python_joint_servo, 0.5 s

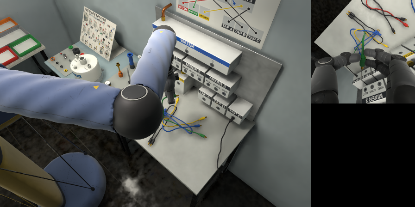R joints 98 60 -111 107 -74 -6 81, 716 -456 1089, 7 -6 -100, 57 82 0, 7, tips 0 -17 158, 15 10 161, -15 15 160. Torso joints 928. Base. Camera 255 -969 1961, 35 49 -80, 76 -64 -6
arm.servo_j([1.704, 1.051, -1.940, 1.861, -1.298, -0.106, 1.407])
arm.gripper.move(0.007)
arm.move_thumb(0.000, -0.017, 0.158)
arm.move_index(0.015, 0.010, 0.161)
arm.move_middle(-0.015, 0.015, 0.160)
torso.move(0.928)
base.move(0.000, 0.000, 0.000)

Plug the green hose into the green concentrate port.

arm.servo_j([1.715, 1.028, -1.923, 1.909, -1.304, -0.087, 1.216])
arm.gripper.move(0.000)
arm.move_thumb(0.000, -0.010, 0.154)
arm.move_index(0.015, 0.002, 0.157)
arm.move_middle(-0.015, 0.008, 0.158)
